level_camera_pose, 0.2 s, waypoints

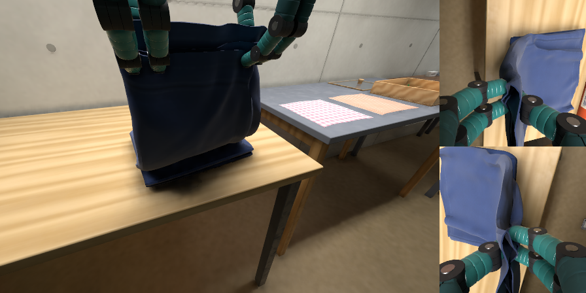R 43 8 245, -20 94 29, 54 35 -77, 0, tips 0 -8 146, 12 4 146, -12 6 148. L -74 6 181, -13 94 33, -37 -35 86, 0, tips 0 5 145, 12 -13 146, -12 -10 148. Base. Head -20 32. Camera 265, 0 53 85, 100 0 0
R511502311480594529554535423000t500500500i500500500m500500500 L482501295487594533463465586000t500500500i500500500m500500500 B500500500 E500500

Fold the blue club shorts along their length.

R506495317476591534551542425000t500532479i500476486m500472484 L477494301484590539465457584000t500485492i500509497m500516493
